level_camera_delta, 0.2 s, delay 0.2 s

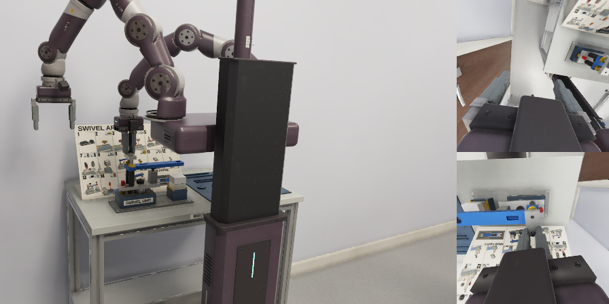R -340 345 1400, 1 100 0, -77 1 -64, 15. L -534 239 1229, 0 100 0, 86 1 51, 94. Base. Camera 551, 2 23 97, 100 -7 0

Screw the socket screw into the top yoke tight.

R500500500499439500485 L500500500 B500500500
